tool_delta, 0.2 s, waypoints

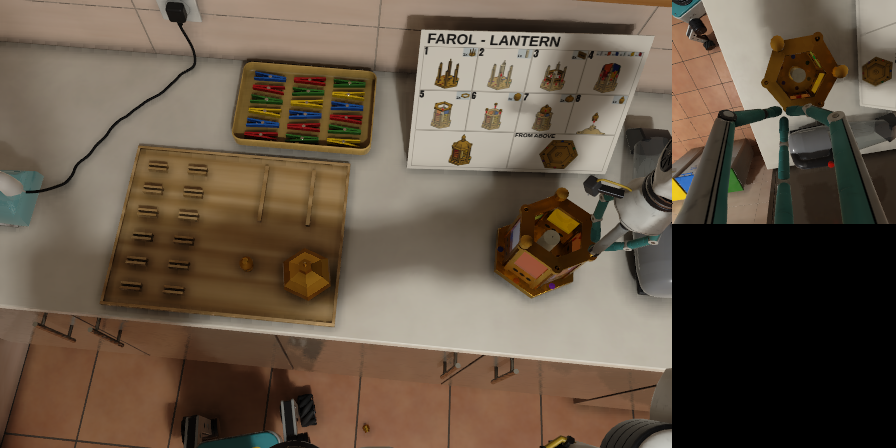R 430 925 323, -1 100 0, 75 1 66, 7, tips 0 -10 200, 8 5 200, -9 5 199. Base. Camera 2041, 0 93 36, 100 0 0

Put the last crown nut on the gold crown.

R492511515499500499501t500500500i501500501m500500500 B500500500
